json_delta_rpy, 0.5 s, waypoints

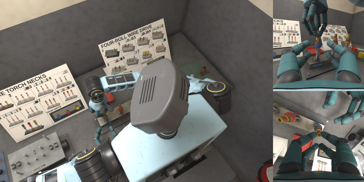R 374 131 167, 0 5 -100, -40 92 5, 8, tips 18 -10 131, 19 14 131, -19 8 131, -19 -6 130. L 290 151 120, 90 -38 22, -39 -92 0, 42, tips 19 29 131, 19 -30 132, -19 -29 131, -19 29 131. Base. Camera -88 165 1079, 45 -23 -86, -49 -87 -2

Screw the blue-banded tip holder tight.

{"right": {"position": {"x": 0.1, "y": 0.1, "z": -0.3}, "grip": 0.24, "thumb": {"thumb_x": 0.0, "thumb_y": -10.9, "thumb_z": 0.1}, "index": {"index_x": 0.0, "index_y": 7.6, "index_z": 0.0}, "middle": {"middle_x": 0.0, "middle_y": 13.2, "middle_z": 0.9}, "ring": {"ring_x": 0.0, "ring_y": -14.9, "ring_z": 1.0}}, "left": {"position": {"x": 0.0, "y": 0.0, "z": -0.1}, "thumb": {"thumb_x": 0.0, "thumb_y": 0.1, "thumb_z": 0.0}, "index": {"index_x": 0.0, "index_y": 0.4, "index_z": -0.1}, "middle": {"middle_x": 0.0, "middle_y": 0.2, "middle_z": -0.3}, "ring": {"ring_x": 0.0, "ring_y": 0.3, "ring_z": 0.0}}, "base": {"forward": 0.0, "left": -0.1, "turn_left": 0.0}}
